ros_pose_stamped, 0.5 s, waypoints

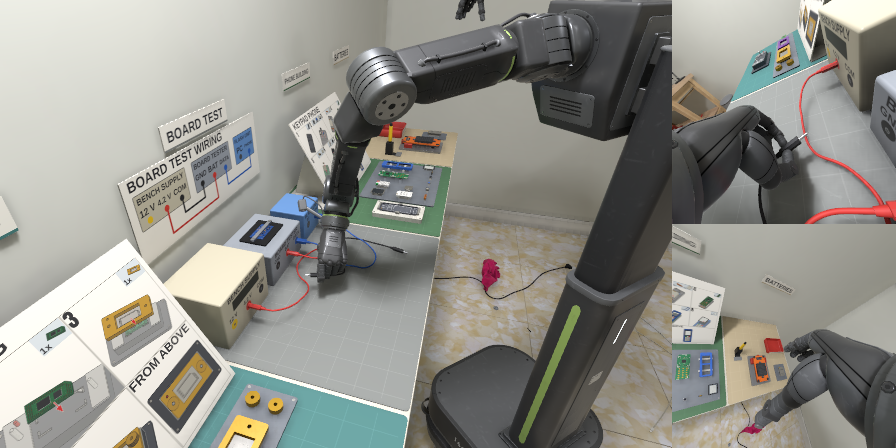R 560 -97 518, 0 0 -100, 100 0 0, 81, tips 13 -10 103, 18 89 104, 3 89 105, -11 90 102, -24 88 86. L 197 598 34, 9 19 -98, 91 -42 0, 1, tips 16 -28 90, 16 -47 92, 5 -38 53, -9 -35 47, -18 -35 43. Base. Camera -430 884 596, 76 -39 -52, -47 -89 -1
right_pose: {position: {x: 0.5603, y: -0.0967, z: 0.5184}, orientation: {x: -0.708, y: -0.707, z: 0.001, w: 0.000}}
right_gripper: {position: 0.0806}
right_thumb: {thumb_x: 0.0126, thumb_y: -0.0103, thumb_z: 0.1033}
right_index: {index_x: 0.0177, index_y: 0.0890, index_z: 0.1043}
right_middle: {middle_x: 0.0033, middle_y: 0.0895, middle_z: 0.1053}
right_ring: {ring_x: -0.0105, ring_y: 0.0899, ring_z: 0.1022}
right_little: {little_x: -0.0237, little_y: 0.0878, little_z: 0.0858}
left_pose: {position: {x: 0.1974, y: 0.5982, z: 0.0341}, orientation: {x: -0.838, y: -0.535, z: -0.087, w: 0.056}}
left_gripper: {position: 0.0012}
left_thumb: {thumb_x: 0.0159, thumb_y: -0.0283, thumb_z: 0.0904}
left_index: {index_x: 0.0158, index_y: -0.0465, index_z: 0.0916}
left_middle: {middle_x: 0.0054, middle_y: -0.0376, middle_z: 0.0528}
left_ring: {ring_x: -0.0086, ring_y: -0.0355, ring_z: 0.0468}
left_little: {little_x: -0.0183, little_y: -0.0350, little_z: 0.0429}
base: {forward: 0.0000, left: 0.0000, turn_left: 0.000}

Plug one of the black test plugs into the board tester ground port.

right_pose: {position: {x: 0.5604, y: -0.0965, z: 0.5183}, orientation: {x: -0.708, y: -0.707, z: 0.001, w: 0.001}}
left_pose: {position: {x: 0.2169, y: 0.6163, z: 0.0350}, orientation: {x: -0.907, y: -0.407, z: -0.097, w: 0.040}}
left_gripper: {position: 0.0003}
left_thumb: {thumb_x: 0.0166, thumb_y: -0.0343, thumb_z: 0.0880}
left_index: {index_x: 0.0168, index_y: -0.0408, index_z: 0.0886}
left_middle: {middle_x: 0.0054, middle_y: -0.0375, middle_z: 0.0532}
left_ring: {ring_x: -0.0088, ring_y: -0.0347, ring_z: 0.0472}
left_little: {little_x: -0.0180, little_y: -0.0351, little_z: 0.0431}
base: {forward: -0.0001, left: 0.0001, turn_left: 0.000}
